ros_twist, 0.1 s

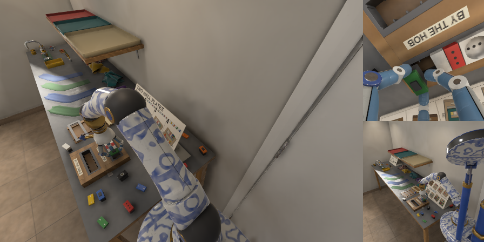R 585 76 75, -4 -2 -100, 53 -85 0, 34, tips 0 -30 147, 9 5 147, -30 18 148. Base. Head -39 45. Camera 4 100 743, 55 -44 -70, -63 -78 0

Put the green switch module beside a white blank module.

twist: {linear: {x: -0.002, y: -0.001, z: -0.046}, angular: {x: -0.03, y: 0.03, z: 0.00}}
gripper: {position: 0.019}
thumb: {thumb_x: 0.000, thumb_y: 0.000, thumb_z: 0.000}
index: {index_x: 0.000, index_y: 0.000, index_z: 0.000}
middle: {middle_x: 0.000, middle_y: 0.000, middle_z: 0.000}
cmd_vel: {linear: {x: 0.000, y: 0.000}, angular: {z: 0.00}}
head: {pan: 0.00, tilt: 0.00}
